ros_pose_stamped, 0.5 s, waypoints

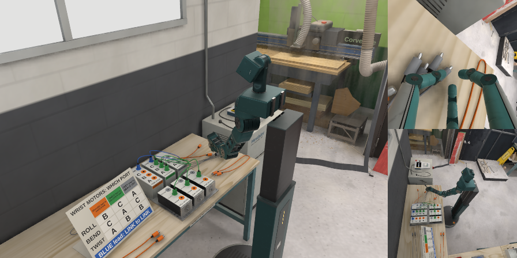R 448 -375 33, -33 -59 -74, -94 11 33, 28, tips 0 -23 152, 19 11 152, -19 11 152. Base. Camera -559 1183 1252, 56 -67 -48, -78 -63 -2
pose: {position: {x: 0.4479, y: -0.3746, z: 0.0332}, orientation: {x: 0.660, y: -0.660, z: 0.098, w: 0.345}}
gripper: {position: 0.0283}
thumb: {thumb_x: 0.0000, thumb_y: -0.0227, thumb_z: 0.1522}
index: {index_x: 0.0193, index_y: 0.0112, index_z: 0.1523}
middle: {middle_x: -0.0194, middle_y: 0.0112, middle_z: 0.1525}
base: {forward: 0.0000, left: 0.0000, turn_left: 0.000}

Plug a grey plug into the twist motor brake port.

pose: {position: {x: 0.4394, y: -0.3693, z: 0.0326}, orientation: {x: 0.660, y: -0.659, z: 0.097, w: 0.346}}
gripper: {position: 0.0285}
thumb: {thumb_x: 0.0000, thumb_y: -0.0229, thumb_z: 0.1523}
index: {index_x: 0.0194, index_y: 0.0112, index_z: 0.1523}
middle: {middle_x: -0.0193, middle_y: 0.0117, middle_z: 0.1525}
base: {forward: -0.0002, left: 0.0000, turn_left: 0.000}
